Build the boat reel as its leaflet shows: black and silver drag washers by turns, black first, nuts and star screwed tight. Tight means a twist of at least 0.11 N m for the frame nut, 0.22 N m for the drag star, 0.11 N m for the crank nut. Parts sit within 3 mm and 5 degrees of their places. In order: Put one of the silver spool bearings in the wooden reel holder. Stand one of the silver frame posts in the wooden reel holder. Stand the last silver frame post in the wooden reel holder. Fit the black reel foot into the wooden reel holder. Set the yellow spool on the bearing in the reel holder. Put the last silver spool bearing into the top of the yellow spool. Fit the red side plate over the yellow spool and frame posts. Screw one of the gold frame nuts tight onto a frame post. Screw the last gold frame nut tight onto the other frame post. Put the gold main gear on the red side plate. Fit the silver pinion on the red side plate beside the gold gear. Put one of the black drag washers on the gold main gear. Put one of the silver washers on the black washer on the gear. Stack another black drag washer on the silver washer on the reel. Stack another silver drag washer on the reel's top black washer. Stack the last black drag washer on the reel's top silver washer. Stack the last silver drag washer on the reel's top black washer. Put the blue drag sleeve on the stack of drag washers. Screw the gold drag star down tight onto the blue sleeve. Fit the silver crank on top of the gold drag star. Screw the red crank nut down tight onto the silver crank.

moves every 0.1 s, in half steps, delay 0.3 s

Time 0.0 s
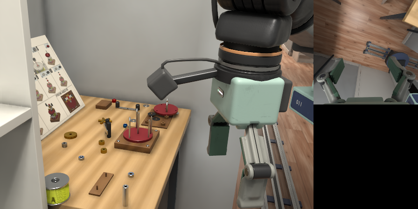C522 R526558336500600500486500599096e541507354

hold
B501503498
B505512492
B510525485
B514537478
B517546472
B519553468
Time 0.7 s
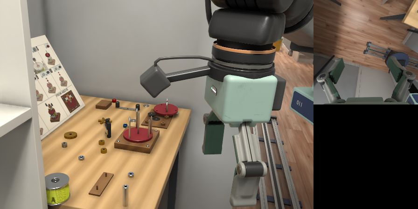C522 R523558335500600500488500599096e539507354

B520558465
B518561464
B516560465
B514555468
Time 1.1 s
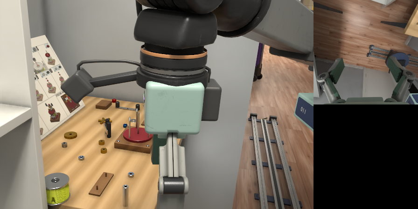C522 R503558327500600500496500600096e522507346

B510548471
B507539476
B505528483
B503516491
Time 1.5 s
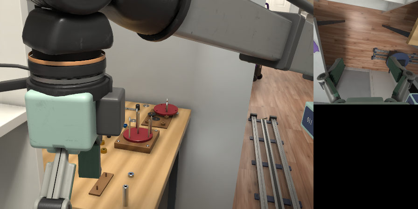C522 R481559320501600500507500600096e501507336

hold
hold
hold
hold
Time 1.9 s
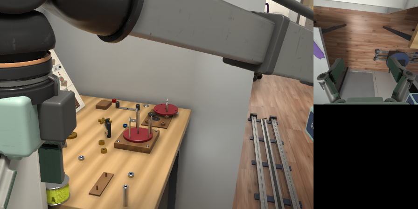C522 R472559317501600500511500599096e491507332

hold
hold
R505504531500500500460
R509508565500502500460
R518512607500504500460
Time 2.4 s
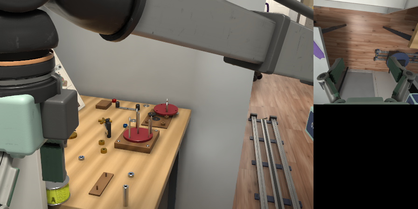C522 R473558318501600500511500599096e491507332

R525514628500506500460
R526514645500506500462
R525514650500508500500
R522514652500508500500
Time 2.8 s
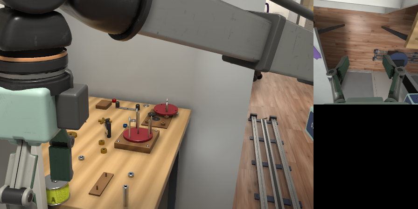C522 R474560327500600500512500599065e493509341

R523516650500510500500
R523518650502510500500
R525520650502510500500
R524522652502510500500
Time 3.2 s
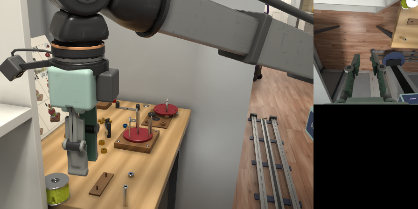C522 R479562353500600500516500599028e499511365

R526522653500510500500
R528520653500510500500
R529518651500512500500
R527516649502512498500
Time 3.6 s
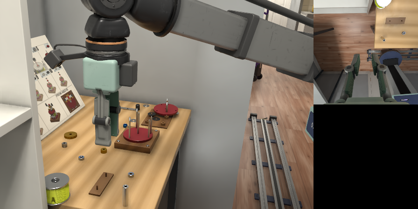C522 R483566380500600500522500597028e505515389

R523514648502510498500
R521516648502510500500
R521518648502510500500
R519518639502510500500
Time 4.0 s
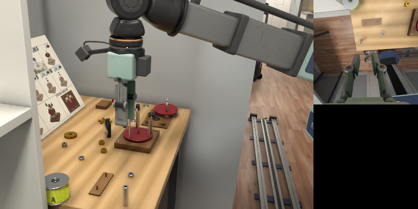C522 R489569406500600499529501596028e512519413

R513516624500508500500
R504512594500506500500
R497508564
R496506534
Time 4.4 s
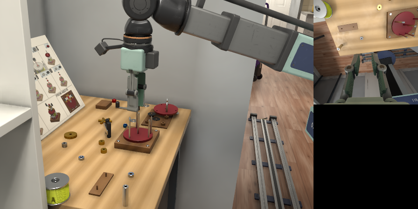C522 R493572432500600500535500594028e516521435

R498502514
hold
hold
hold
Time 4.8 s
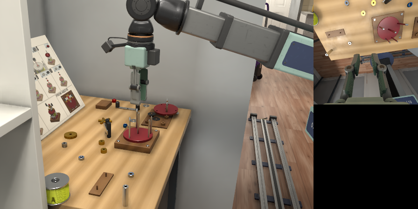C522 R493574446500600499537501593028e517523447

R496522487500496500500
R495546471500490500500
R494576452500480500500
R496594442502474500500
R493604436502470500500
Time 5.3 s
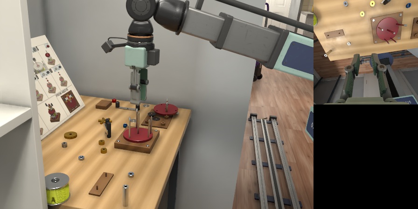C522 R493575446500600500537500593028e517524447

R491606434500470500500
R491602435500470500500
R492596442500472500500
R494578454500480500500
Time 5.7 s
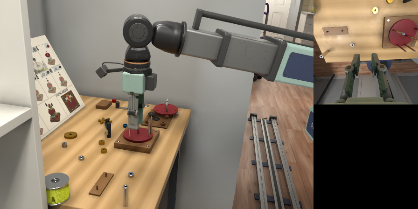C522 R492590437501600501523499597028e516537439

R495556469498486500500
R496532485
R499514494
hold
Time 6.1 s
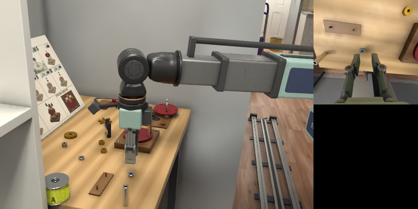C522 R490607426501600501507499600028e514551430

hold
hold
R502506500
R502512502
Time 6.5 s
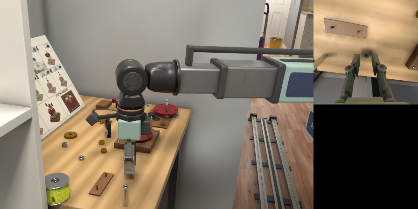C522 R490611424501600500504500600028e514555428

R502520502
R502522502
R502520500
R500514500
hold
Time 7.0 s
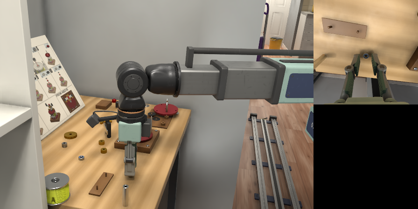C522 R490613425501600500504500600028e514556429

hold
R500500500500500500483
hold
hold
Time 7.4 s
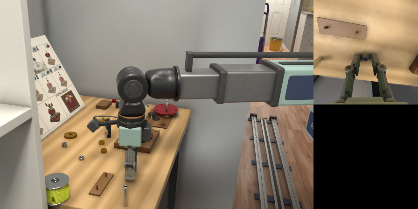C522 R490616425501600500504500600028e514559429

hold
hold
hold
R500500500500500500495
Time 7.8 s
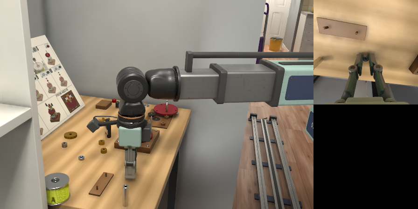C522 R490616425501600500504500600015e514559429

R500500500500500500504
R500496502
R501486508
R501470516500502500500
R503454541500504500500
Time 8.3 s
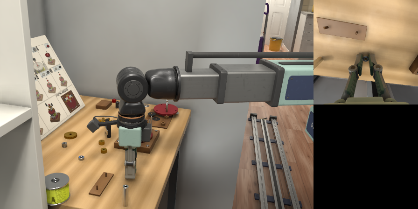C522 R490616425501600500504500600015e514559429

R505442566500508500500
R505432588500510500500
R506428596502512500500
R503428602502514500500
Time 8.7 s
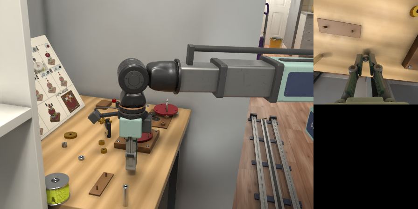C522 R490610429501600500505500600015e514555431

R502432604502514500500
R502436606500514500500
R502440606500514500500
R502454606500514500500
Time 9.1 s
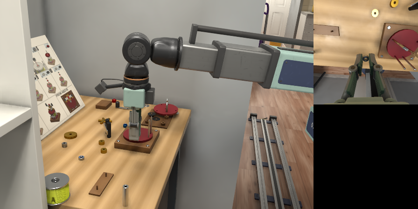C522 R491597446500600500513500599015e516544445

R501472598502512500500
R502498571502508500500
R501516539
R502518514
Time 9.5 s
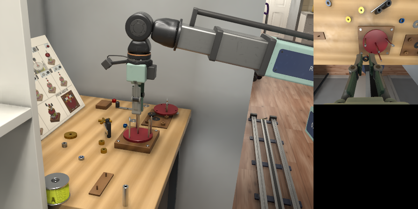C522 R492588465500600500521500598015e516535461

hold
R500504502
hold
hold
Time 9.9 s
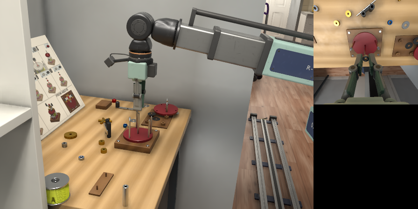C522 R492589472500600500524500597015e516536469

hold
R499502496500502498500
R497504495
R497504495
R498504498
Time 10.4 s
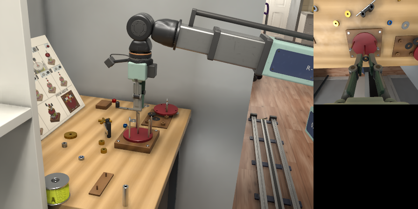C522 R492590472500600500524500597015e516536469

R500506498
R500508500
R500512500
R500512500
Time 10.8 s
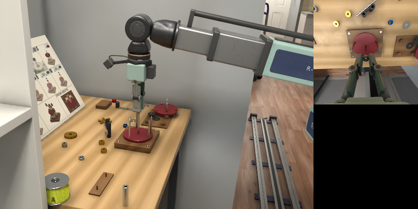C522 R492591471501600501524499597015e515537468

R500514498
R498514498
R498514500
R498514500
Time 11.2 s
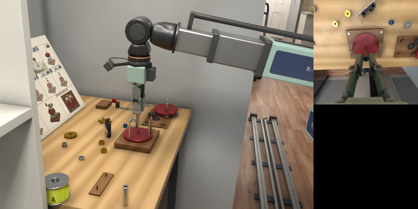C522 R492592471501600501524499597015e516538468

R498516500
R498516500
R498516500
R498514500
